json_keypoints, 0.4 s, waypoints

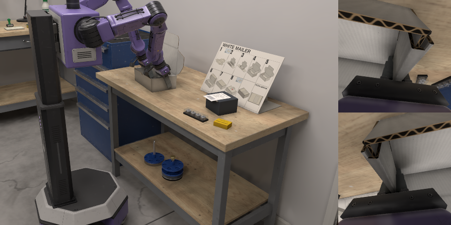R 536 -51 31, 43 2 -90, -3 100 0, 13. L 528 179 24, 41 1 -91, -3 100 0, 13. Base. Camera -315 -1701 670, 42 81 -40, 89 -45 2
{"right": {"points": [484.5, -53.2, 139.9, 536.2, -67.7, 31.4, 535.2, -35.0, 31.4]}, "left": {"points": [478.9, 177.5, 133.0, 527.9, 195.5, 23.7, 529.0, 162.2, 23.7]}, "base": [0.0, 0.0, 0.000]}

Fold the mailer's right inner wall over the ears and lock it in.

{"right": {"points": [486.5, -52.1, 133.1, 537.6, -65.8, 24.4, 536.6, -36.5, 24.2]}, "left": {"points": [479.3, 178.3, 126.6, 529.5, 194.4, 17.8, 530.4, 165.1, 17.9]}}
